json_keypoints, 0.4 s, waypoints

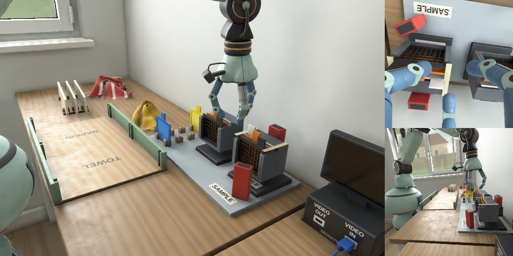R 500 -325 192, 5 -1 -100, 56 83 2, 49, tips 0 -33 147, 28 17 147, -28 17 147. Base. Camera -48 -741 462, 63 65 -41, 72 -69 2
{"arm": {"points": [494.1, -323.4, 312.0, 481.2, -353.9, 191.6, 519.8, -296.2, 192.8], "thumb": [0.0, -32.6, 146.8], "index": [28.4, 16.6, 146.6], "middle": [-28.3, 16.5, 146.6]}, "base": [0.0, 0.0, 0.000]}

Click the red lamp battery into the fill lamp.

{"arm": {"points": [452.1, -389.7, 298.8, 463.2, -423.6, 179.0, 459.3, -354.1, 179.2], "thumb": [0.0, -32.7, 146.8], "index": [28.5, 16.7, 146.6], "middle": [-28.3, 16.6, 146.5]}, "base": [0.1, 0.0, 0.000]}
